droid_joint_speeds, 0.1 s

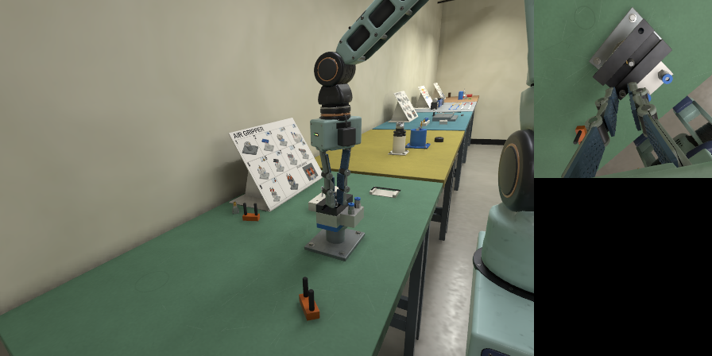R joints 78 13 67 125 -15 51 31, 373 -103 146, 0 0 -100, -54 -84 0, 18. Torso joints 356. Base. Camera 115 488 400, 58 -76 -30, -80 -59 -8

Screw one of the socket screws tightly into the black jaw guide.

[0.24, 0.30, 0.41, -0.03, -0.37, 0.12, -1.72, 0.87, -0.001, 0.000, 0.000, 0.00]
